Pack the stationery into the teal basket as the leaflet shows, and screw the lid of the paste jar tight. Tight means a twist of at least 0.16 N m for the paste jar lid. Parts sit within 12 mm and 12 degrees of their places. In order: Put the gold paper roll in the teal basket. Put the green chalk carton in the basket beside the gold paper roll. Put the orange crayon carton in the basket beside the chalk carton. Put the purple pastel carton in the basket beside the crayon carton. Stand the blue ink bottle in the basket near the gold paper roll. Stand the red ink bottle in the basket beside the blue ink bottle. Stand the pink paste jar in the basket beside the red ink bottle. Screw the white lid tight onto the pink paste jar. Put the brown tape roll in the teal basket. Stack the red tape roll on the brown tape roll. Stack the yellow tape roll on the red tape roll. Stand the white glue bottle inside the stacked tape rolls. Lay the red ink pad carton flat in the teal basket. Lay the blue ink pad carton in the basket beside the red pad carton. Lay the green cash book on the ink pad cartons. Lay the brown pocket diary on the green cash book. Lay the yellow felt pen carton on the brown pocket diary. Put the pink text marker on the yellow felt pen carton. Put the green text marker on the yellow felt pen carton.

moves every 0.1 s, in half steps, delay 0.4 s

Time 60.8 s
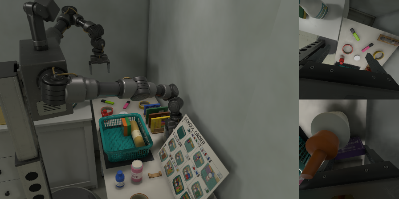C531 R543729526506598482594500534087e488638508 L416680640500600500594500533110e366589668

R501418502
R499404503
R496394502
R496392500
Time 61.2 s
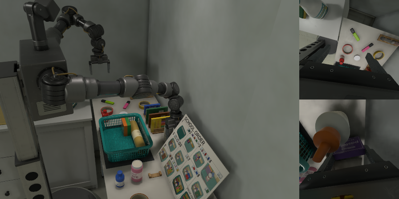C531 R543725526506598482594500534087e490634506 L416680640500600500594500533110e366589668

R496390497
R495392498
R489388501501496502500e494412488
R479394506501490502500e489406483
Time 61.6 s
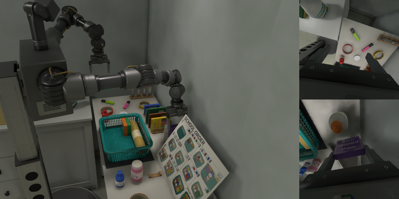C531 R543708526507598482594500534087e494619501 L416680640500600500594500533110e366589668

R448426513501476502500e493412468
R419464521502460504500e498432452
R404502528504450504500e503460458
R406528532504450504500
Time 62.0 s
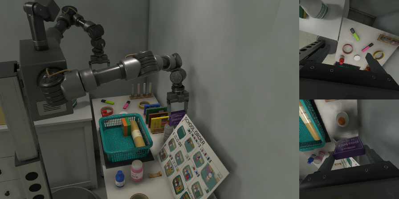C531 R541683526506598483593500536087e494602497 L416680640500600500594500533110e366589668

R406542536504450504500
R404544540504448503500
R403544538501448502500
R402542536501448502500e501522520
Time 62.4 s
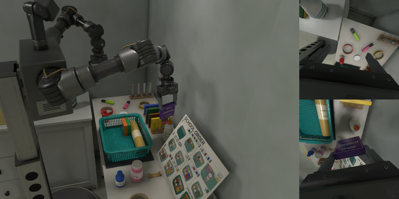C531 R526678531509599487580501560087e494587489 L416680640500600500594500533110e366589668

R403536534503448501500
R404534533502448499500
R403534534501450497500
R400536537501450497500
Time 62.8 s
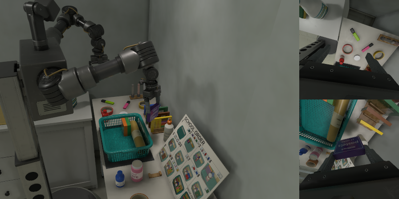C531 R506687538512599492553501585087e494588489 L416680640500600500594500533110e366589668

R400538537499448498500
R402540532499450498500
R409538528500454496500
R420534523500458496500
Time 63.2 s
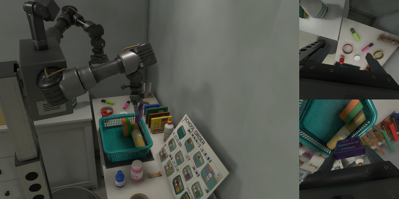C531 R486694545515599498519499598087e492592496 L416680640500600500594500533110e366589668

R441524516499470498500
R460514509499480498500
R479506504
hold
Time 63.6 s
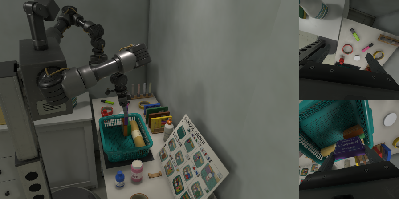C531 R467702552518598503485499599087e487597510 L416680640500600500594500533110e366589668

R500500500500500500500
hold
hold
R498506501
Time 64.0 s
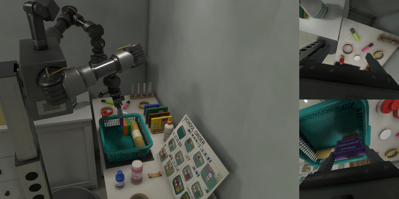C531 R460705554518598505472500596087e482600517 L416680640500600500594500533110e366589668

R497516504
R498530505
R500540504
R499550503
R500554504
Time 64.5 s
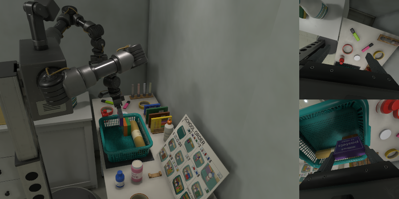C531 R460706554518598505472500596087e482601517 L416680640500600500594500533110e366589668

R498554505
R498546505
R498538505
R500532504e504542496
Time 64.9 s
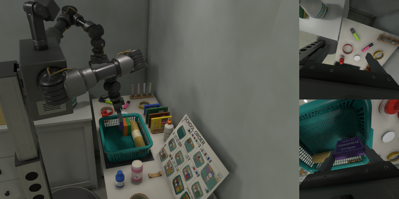C531 R460713555518598505473500596087e482608519 L416680640500600500594500533110e366589668

R499524503e505538493
R500516500
R501508502
R500508500
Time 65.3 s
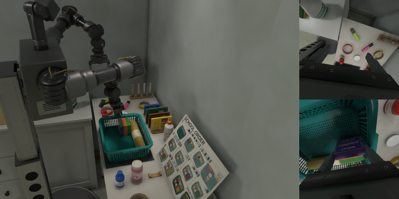C531 R459724557518598505472500596087e481616521 L416680640500600500594500533110e366589668

hold
hold
hold
R500500500500500500514
